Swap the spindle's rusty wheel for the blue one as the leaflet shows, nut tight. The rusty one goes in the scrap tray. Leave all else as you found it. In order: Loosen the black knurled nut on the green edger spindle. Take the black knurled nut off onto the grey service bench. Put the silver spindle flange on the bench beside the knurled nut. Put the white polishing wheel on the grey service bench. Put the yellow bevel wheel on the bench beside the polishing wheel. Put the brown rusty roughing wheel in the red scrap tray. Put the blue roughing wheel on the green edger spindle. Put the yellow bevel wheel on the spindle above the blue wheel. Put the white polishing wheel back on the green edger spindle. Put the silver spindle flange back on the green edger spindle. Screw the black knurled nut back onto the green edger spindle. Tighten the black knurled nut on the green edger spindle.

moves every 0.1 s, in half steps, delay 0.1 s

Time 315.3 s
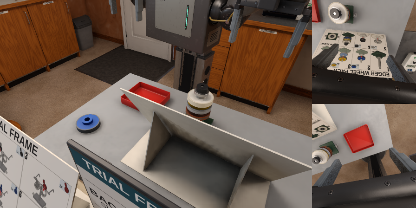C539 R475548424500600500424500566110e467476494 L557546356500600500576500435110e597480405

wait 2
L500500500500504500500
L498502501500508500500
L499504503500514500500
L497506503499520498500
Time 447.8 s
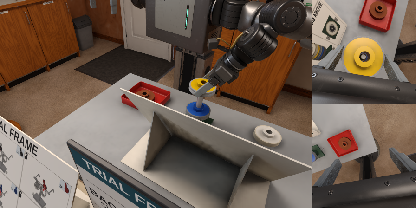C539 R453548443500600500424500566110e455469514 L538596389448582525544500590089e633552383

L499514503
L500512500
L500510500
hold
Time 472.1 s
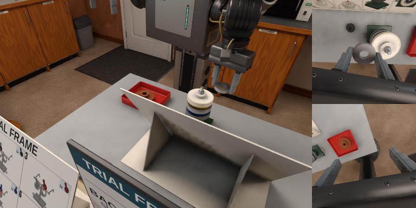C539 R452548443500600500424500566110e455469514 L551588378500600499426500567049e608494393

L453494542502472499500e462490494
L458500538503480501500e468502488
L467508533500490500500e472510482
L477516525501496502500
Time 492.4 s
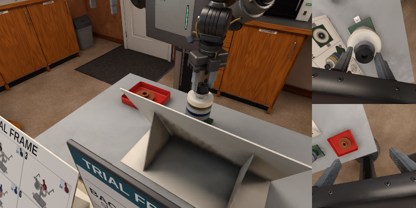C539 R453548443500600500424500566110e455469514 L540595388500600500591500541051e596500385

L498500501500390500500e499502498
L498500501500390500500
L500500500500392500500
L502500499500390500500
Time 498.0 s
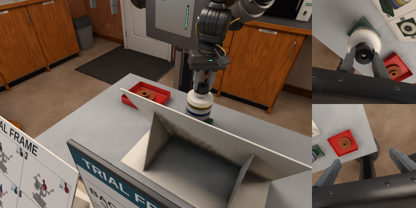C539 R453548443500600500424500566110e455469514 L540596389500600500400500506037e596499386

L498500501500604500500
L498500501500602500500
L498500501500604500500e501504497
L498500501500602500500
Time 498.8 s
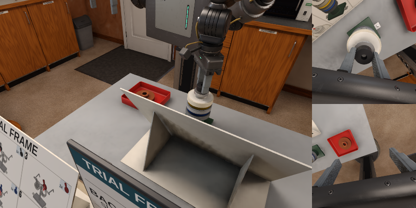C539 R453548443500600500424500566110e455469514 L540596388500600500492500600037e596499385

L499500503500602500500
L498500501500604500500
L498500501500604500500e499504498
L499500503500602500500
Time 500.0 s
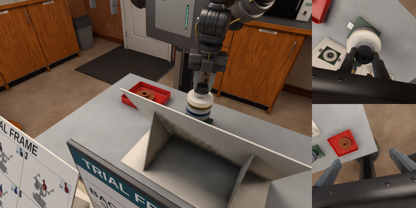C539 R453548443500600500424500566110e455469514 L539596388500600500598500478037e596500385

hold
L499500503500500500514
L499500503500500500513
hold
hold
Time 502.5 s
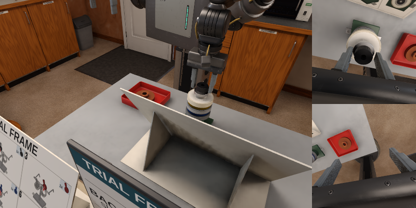C539 R452548443500600500424500566110e455469514 L539596389500600500410500543050e595499385

L500500500500392500500
L500500500500390500500e500502500
L500500500500390500500
L500500500500390500500
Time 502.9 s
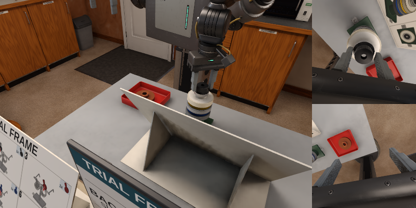C539 R453548443500600500424500566110e455469514 L539596389500600500405500470050e595499385

L500500500500390500500
L500500500500390500500e499502498
L498500501500390500500
L500500500500390500500
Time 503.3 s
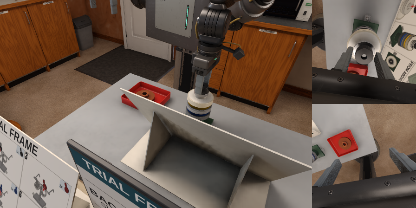C539 R453548443500600500424500566110e455469514 L539596389500600500452500412050e595499385

L500500500500390500500
L500498500500392500500e502502499
L500498500500394500500
L500500500500412500500
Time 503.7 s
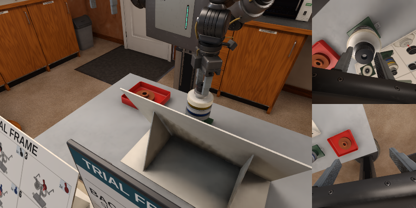C539 R453548443500600500424500566110e455469514 L539596389500600500526499403050e595499385

L500500500500434500500
L500500500500464500500
hold
L500500500500498500500
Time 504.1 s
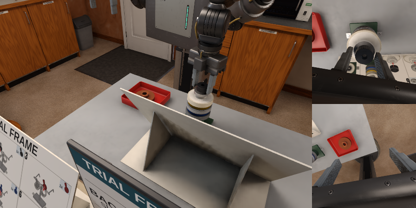C539 R453548443500600500424500566110e455469514 L539596388500600500568499426050e595499386

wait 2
L501500502
L501500502500500500460
L500500500500500500460
L500500500500500500460
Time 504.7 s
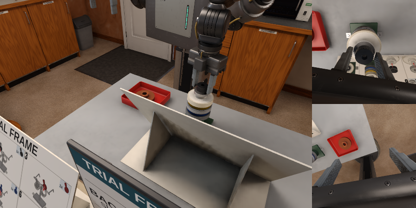C539 R453548443500600500424500566110e455469514 L539596389501600500568499427046e595499386

L500500500501500502490
L500500500501500502490
L500500500500500500490
hold
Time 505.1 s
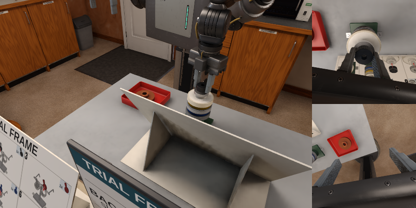C539 R453548443500600500424500566110e455469514 L539596388500600500568500427037e595499386

hold
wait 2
L500500500500520500500
L500502500500544500500
L501502502500570500500
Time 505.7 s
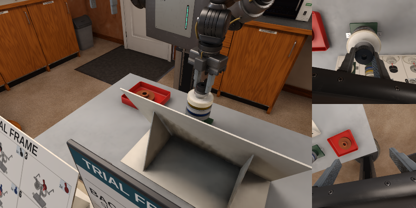C539 R453548443500600500424500566110e455469514 L539596388500600500565500424037e595499386

L501502502500590500500e503506497
L501502502500600500500
L499502503500604500500
L500500500500604500500
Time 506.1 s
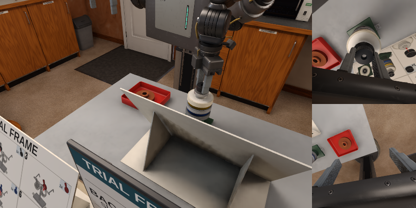C539 R452548443500600500424500566110e455469514 L539596389500600500515500401037e596499385

L500500500500604500500e501504496
L500500500500604500500
L500500500500602500500
L500500500500604500500
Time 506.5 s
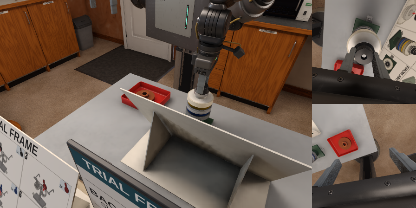C539 R452548443500600500424500566110e455469514 L539597389500600500446500416037e596499385

L500500500500602500500e500504500
L500500500500602500500
L500500500500602500500
L500500500500604500500
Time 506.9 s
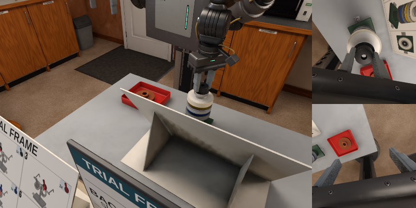C539 R453548443500600500424500566110e455469514 L540597389500600500404500471037e596500385

L500500500500602500500e499504498
L500500500500604500500
L498500501500604500500
L498500501500602500500
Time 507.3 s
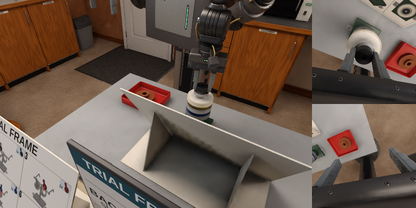C539 R453548443500600500424500566110e455469514 L540597389500600500409500541037e596500385

L498500501500602500500e499504496
L498500501500604500500
L498500501500604500500
L498500501500602500500
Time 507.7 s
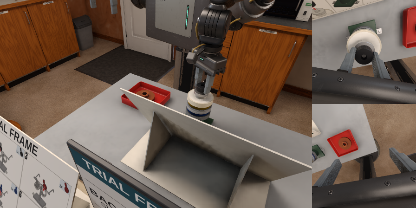C539 R453548443500600500424500566110e455469514 L540597389500600500458500591037e596500385

L498500501500604500500e501504497
L498500501500602500500
L498500501500602500500
L498500501500602500500
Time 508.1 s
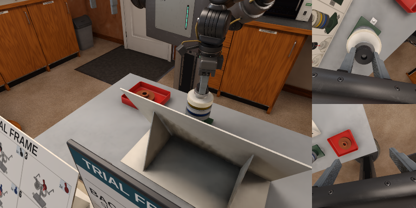C539 R453548443500600500424500566110e455469514 L540597388500600500527500596037e596500385

L498500501500604500500
L498500501500604500500e502506495
L501500502500604500500
L501500502500602500500
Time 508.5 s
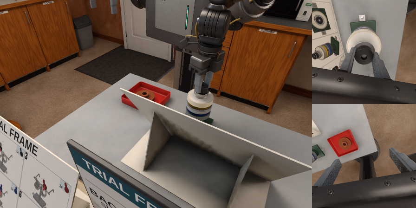C539 R453548443500600500424500566110e455469514 L540597388500600500583500555037e595500385

L501500502500600500500
L501500502500582500500
L500500500500562500500
L500500500500534500500
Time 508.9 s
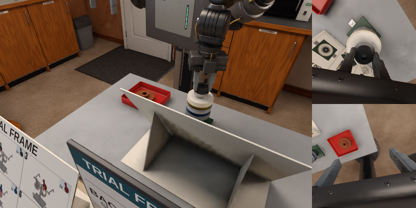C539 R452548443500600500424500566110e455469514 L540597388500600500600500493037e596500384

hold
hold
hold
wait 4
L500502500500500500515
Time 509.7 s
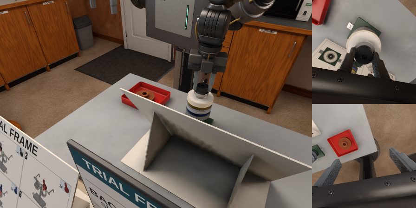C539 R453548443500600500424500566110e455469514 L540597388500600500597500478037e596500385

L500502500500500500513
hold
hold
L500498500500488500500
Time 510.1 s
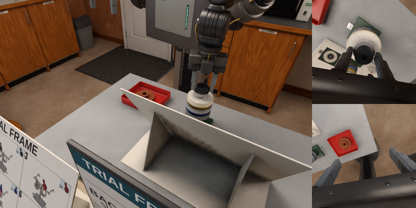C539 R453548443500600500424500566110e455469514 L540597388500600500597500478050e595500384

L501498502500468500500
L501500502500442500500e505506496
L500500500500416500500
L500500500500398500500
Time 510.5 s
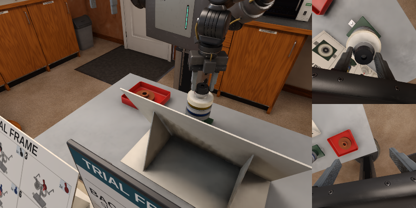C539 R453548443500600500424500566110e455469514 L540597389500600500600500505050e596500384

L500500500500392500500
L500500500500390500500
L500498500500390500500e504502499
L501498502498390501500
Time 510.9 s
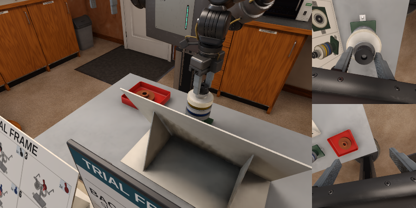C539 R453548443500600500424500566110e455469514 L540597388500600500570499572050e596500385

L501500502498390501500
L500500500500390500500
L500500500500390500500e501502497
L500500500500390500500
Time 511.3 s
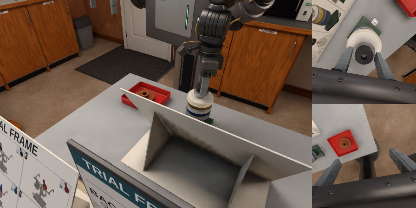C539 R453548443500600500424500566110e455469514 L540597388500600500501500600050e596500385

L500500500500390500500
L498500501500390500500
L498500501500390500500e500500500
L500500500500390500500
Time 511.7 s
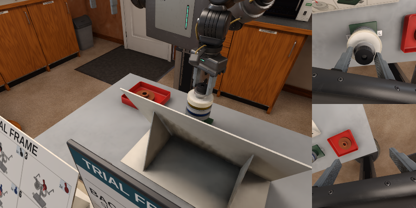C539 R453548443500600500424500566110e455469514 L540597388500600500425500567050e595500385

L500500500500390500500
L500500500500390500500
L500500500500392500500e499502498
L500500500500392500500
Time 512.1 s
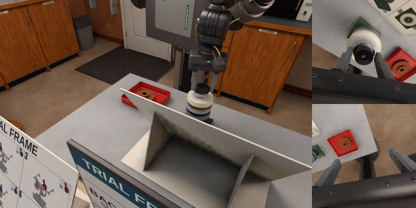C539 R453548443500600500424500566110e455469514 L540597388500600500400500507050e595500385

L500500500500390500500
L500500500500390500500
L500500500500390500500e500502500
L501500502500390500500
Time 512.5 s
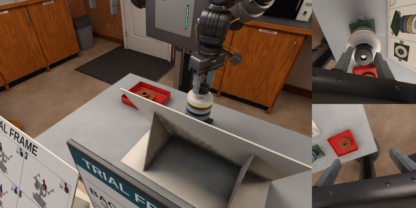C539 R453548443500600500424500566110e455469514 L540597388500600500423500437050e596499385

L501500502500390500500
L500498500500390500500e500500500
L500498500500390500500
L500500500500390500500
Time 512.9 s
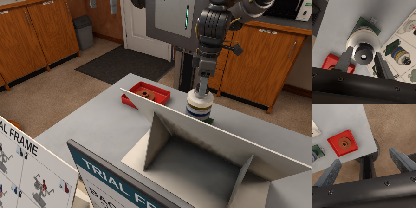C539 R453548443500600500424500566110e455469514 L540597388500600500488500401050e596499385

L501500502500390500500
L501500502500402500500e502502499
L500500500500422500500
L500500500502448499500
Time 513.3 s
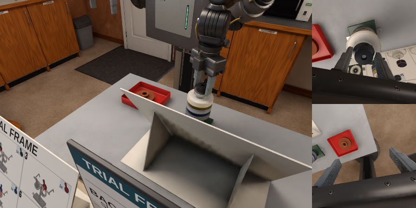C539 R453548443500600500424500566110e455469514 L540597389500600499555499417050e595499385

hold
L500500500500494500500
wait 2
L499498503
L499496503500500500460
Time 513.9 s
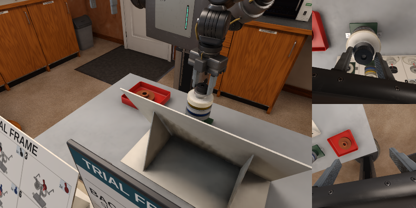C539 R453548443500600500424500566110e455469514 L540597388500600500568500427050e595499385

L498496501500500500460
L500498500500500500460
L500498500501500502490
L500498500500500500490
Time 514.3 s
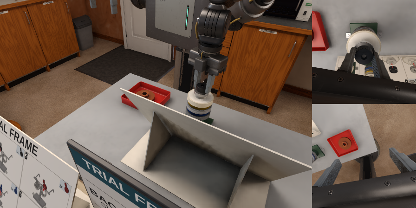C539 R453548443500600500424500566110e455469514 L540597389500600500568500427037e595499385

L500498500500500500490
hold
hold
hold
hold
